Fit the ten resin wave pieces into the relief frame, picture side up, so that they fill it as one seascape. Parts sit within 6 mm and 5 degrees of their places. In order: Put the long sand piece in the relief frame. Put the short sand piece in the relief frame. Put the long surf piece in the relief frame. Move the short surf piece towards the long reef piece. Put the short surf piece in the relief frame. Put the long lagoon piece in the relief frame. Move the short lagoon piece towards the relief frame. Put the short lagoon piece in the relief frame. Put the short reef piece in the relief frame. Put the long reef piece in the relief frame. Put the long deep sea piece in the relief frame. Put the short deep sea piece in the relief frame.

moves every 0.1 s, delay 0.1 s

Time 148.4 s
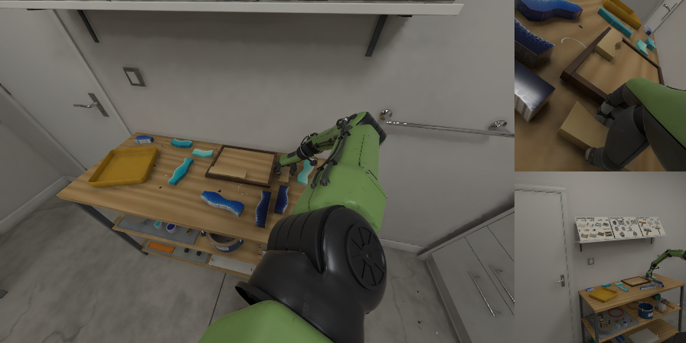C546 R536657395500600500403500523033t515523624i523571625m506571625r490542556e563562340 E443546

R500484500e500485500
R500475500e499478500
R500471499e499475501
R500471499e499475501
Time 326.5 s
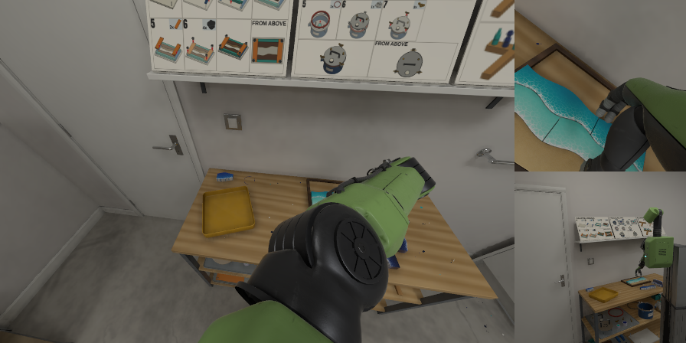C546 R614676376497599483507517598068t515506625i523589626m506589625r490540566e585577316 E443546

R461506531508494500500
R461505530509494500500
R461504529509495500500
R460503528509495500500
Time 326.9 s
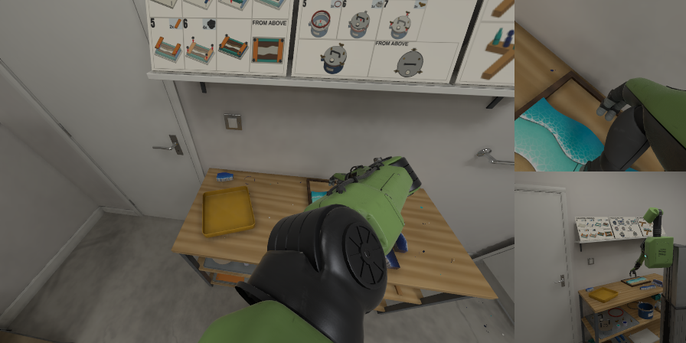C546 R599679389498600494499506600072t515503625i523590626m507590625r490540566e581579319 E443546

R458503528509496500500
R457502527509497501500
R457501525509497501500
R458500523508498501500
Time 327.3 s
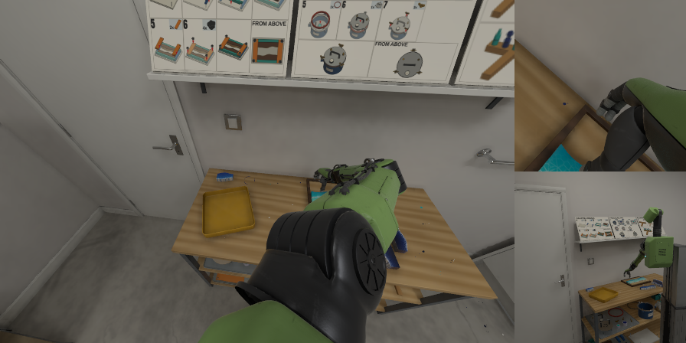C546 R582680400498600507494493600072t515503625i523590626m507590625r490540566e578583322 E443546

R458499521508498501500
R458498520508499501500
R458498519507500501500
R458497517507501502500
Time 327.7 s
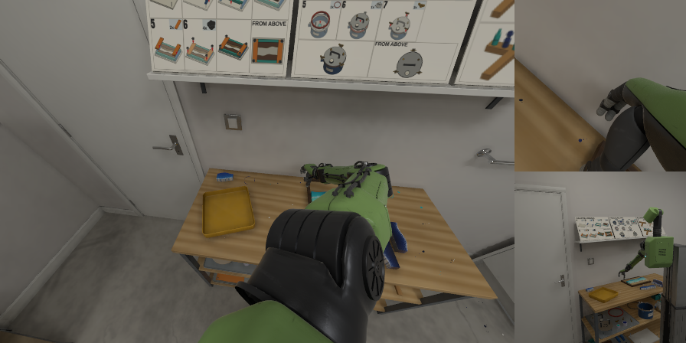C546 R564679410497598517492482598072t515503625i523590626m507590625r490540566e574588323 E443546

R457497516506501502500
R455497516506502502500
R453498514506503502500
R451498512505503502500
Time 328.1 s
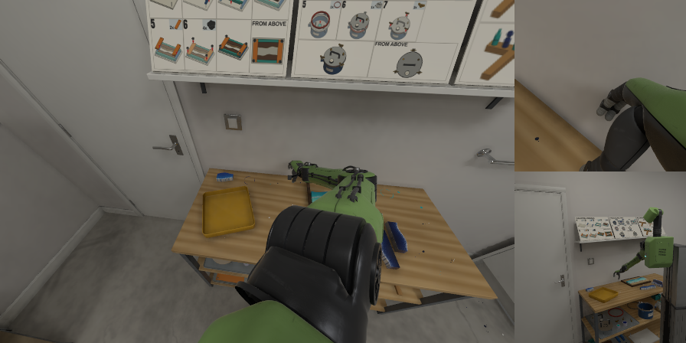C546 R547678417495596526495474596072t515503625i523590626m507590625r490540566e568594324 E443546

R450499510503503502500
R449500508502504502500
R449498508501504502500
R450495509500504502500
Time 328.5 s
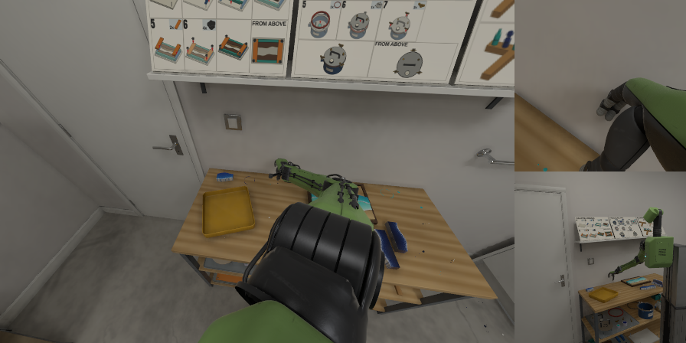C546 R526678421494595530501470595072t515503625i523590626m507590625r490540566e559603324 E443546

R450492510500504501500
R450491509498504500500
R449489507497503500500
R449487506496503500500
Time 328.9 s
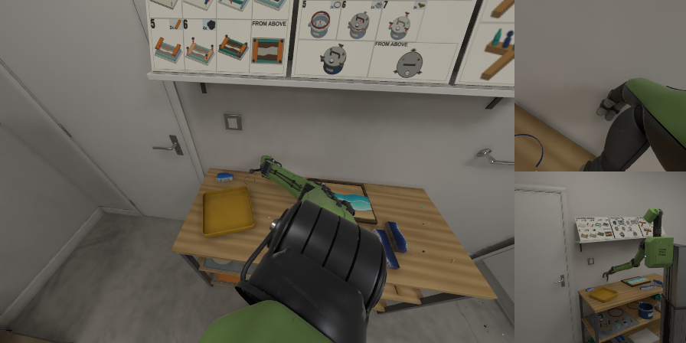C546 R506675425494595529506471596072t515503625i523590626m507590625r490540566e545610326 E443546

R450484503495502500500
R452482502495501499500
R454479503494500499500
R455477505494500498500
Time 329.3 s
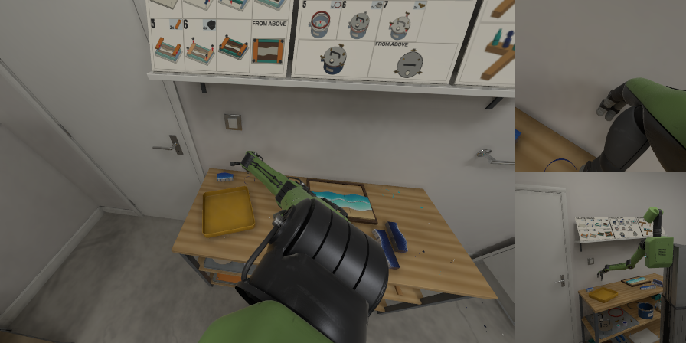C546 R486669426496597523508478597072t515503625i523590626m507590625r490540566e528612329 E443546

R456475505493499498500
R457473505493498498500
R460470504493496498500
R462466503493495498500
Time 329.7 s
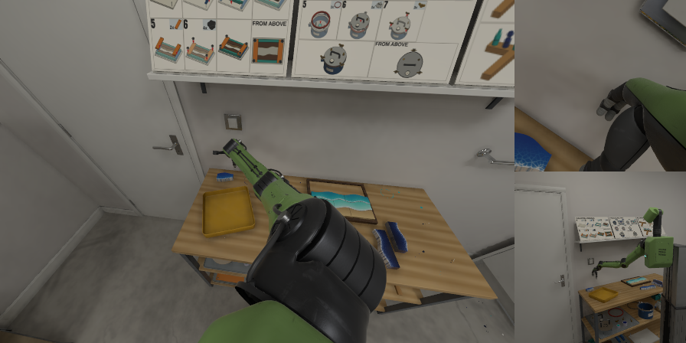C546 R468658428497599513506487599072t515503625i523590626m507590625r490540566e511607334 E443546

R465463503494495499500
R467462503494494499500
R472464503495494499500
R476467502496494500500
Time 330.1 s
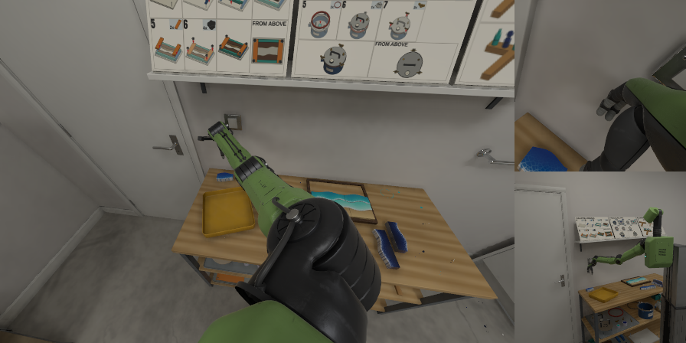C546 R454643429499600504498496600072t515503625i523590626m507590625r490540566e496596339 E443546

R483475500497496500500
R488482499498497500500
R494490499
hold
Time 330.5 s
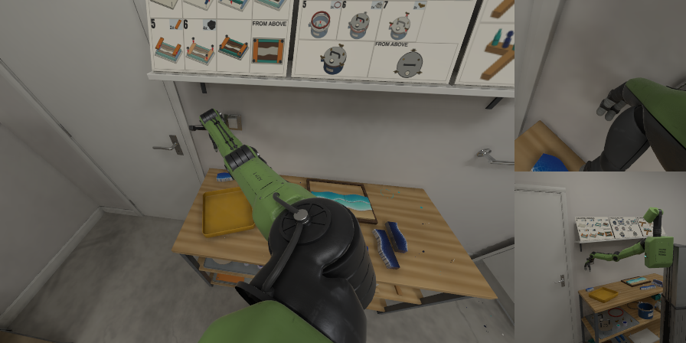C546 R448634429499600500492500600072t515503625i523590626m507590625r490540566e490587341 E443546

hold
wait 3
R500501500
hold
hold
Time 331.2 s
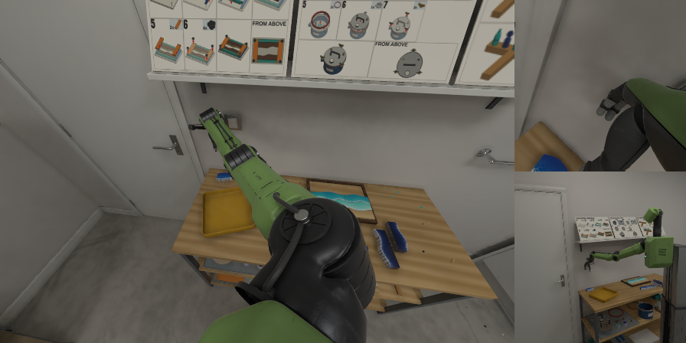C546 R448634429499600500492500600072t515503625i523590626m507590625r490540566e489586341 E443546

hold
R500501500
R500504500e499503500
R499509500e499508500
R499514499e499515500
R500519500e499518500
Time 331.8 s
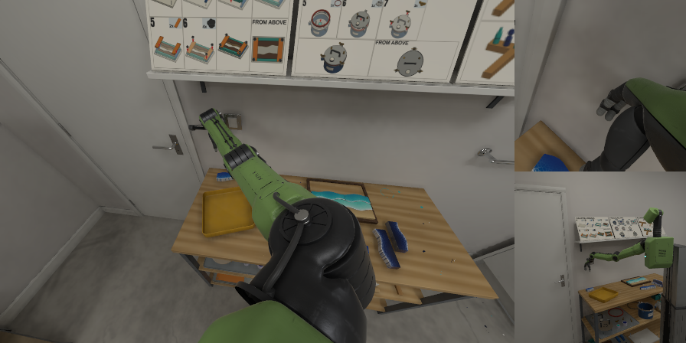C546 R448634429499600500492500600072t515503625i523590626m507590625r490540566e489586341 E443546

R500523500e499520500
R500526500e499521500
R500523500e499521500
R500521500e500521500
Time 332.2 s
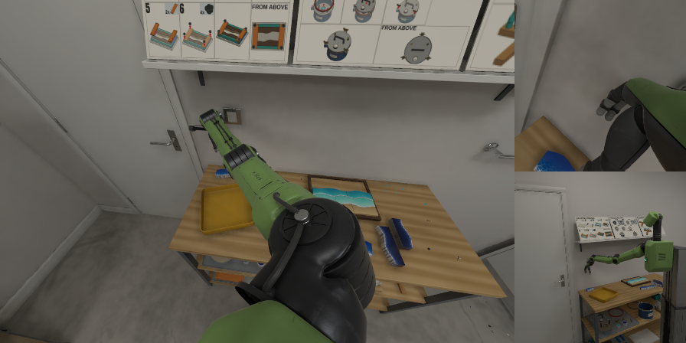C546 R448635429499600500492500600072t515503625i523590626m507590625r490540566e489586341 E443546

R500520500e500521500
R500521499e500521500
R500521499e499519500
R499518500e499517500
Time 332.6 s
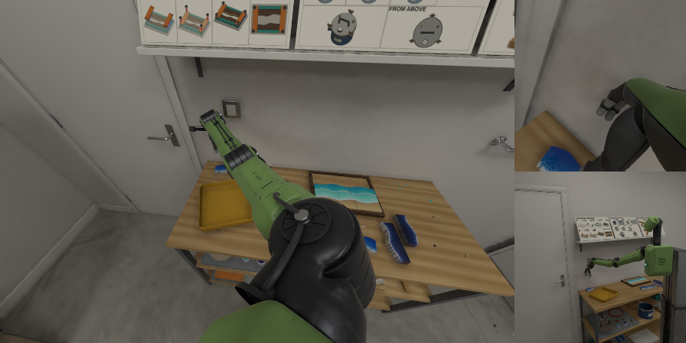C546 R448636429499600500492500600072t515503625i523590626m507590625r490540566e489587341 E443546

R499518500e499518501
R499518500e499520501
R500521500e500521500
R500521500e500520500
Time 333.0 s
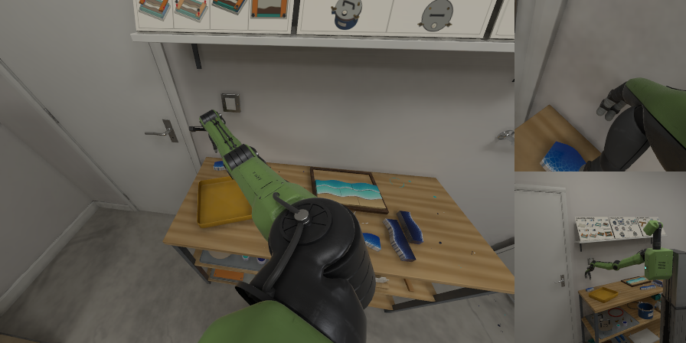C546 R447636429499600500492500600072t515503625i523590626m507590625r490540566e489586341 E443546

R500521500e500519500
R500518500e500519500
R500519500e499519500
R500519500e500520500
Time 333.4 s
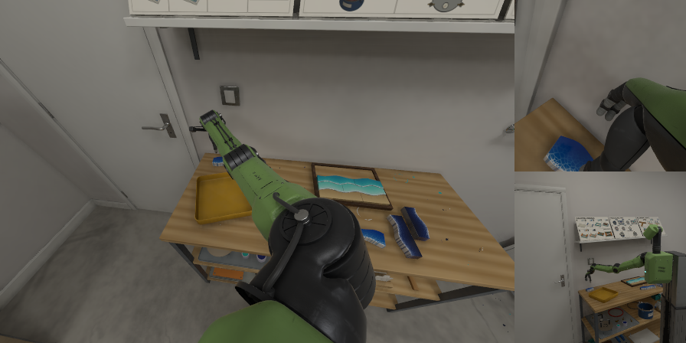C546 R448636429499600500492500600072t515503625i523590626m507590625r490540566e489586341 E443546

R500520500e500520500
R499520500e499520500
R500521500e499520500
R499520500e499520500
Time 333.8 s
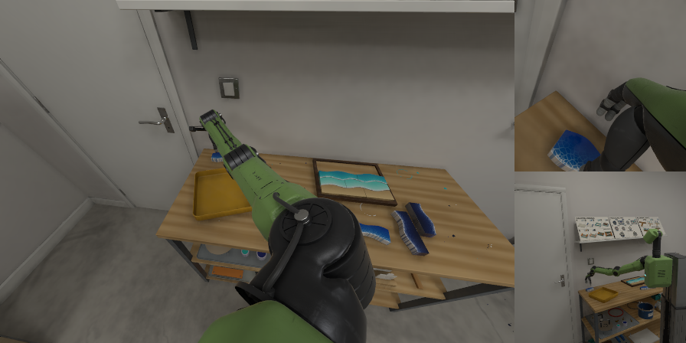C546 R448636429499600500492500600072t515503625i523590626m507590625r490540566e489586341 E443546

R500520500e500521500
R500520499e500521500
R500519499e500519500
R499517500e499517500
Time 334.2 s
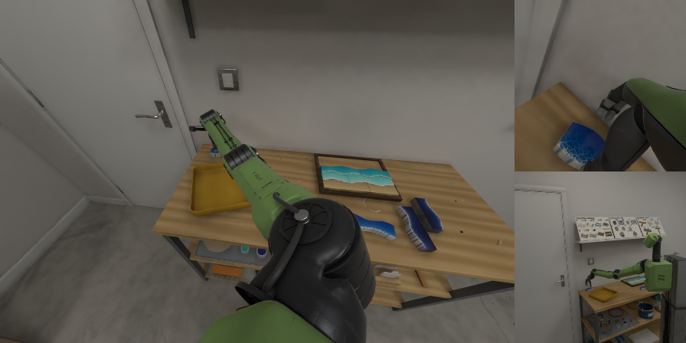C546 R448636429499600500492500600072t515503625i523590626m507590625r490540566e489586341 E443546

R499518500e499518501
R500516500e500520501
R500513500e500518501
R500507500
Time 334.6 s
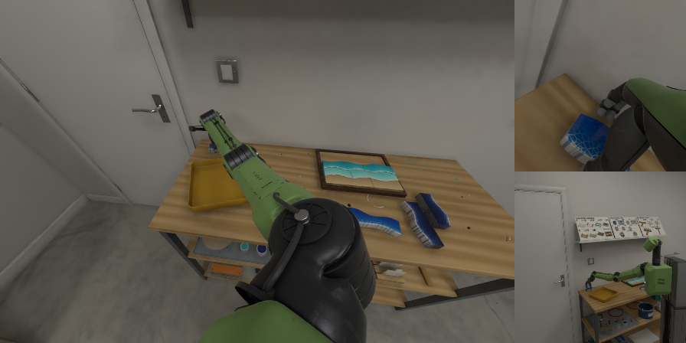C546 R447635429499600500492500600072t515503625i523590626m507590625r490540566e489586341 E443546

hold
hold
hold
hold
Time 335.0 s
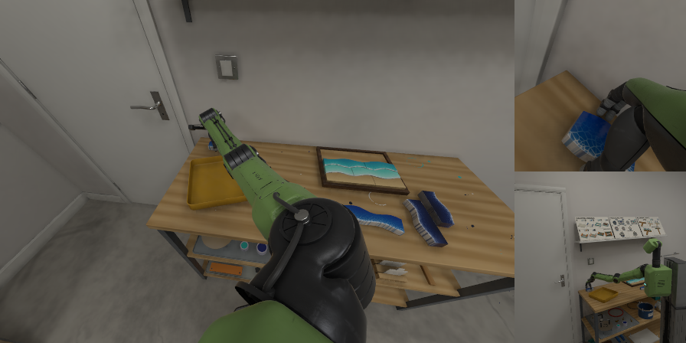C546 R447634429499600500492500600072t515503625i523590626m507590625r490540566e489586341 E443546

Rt500502500i500499500m500497500
Rt500510500i500491500m500489500
Rt500511500i500490500m500488500
Rt500511500i500490500m500488500
Rt500510500i500490500m500495500
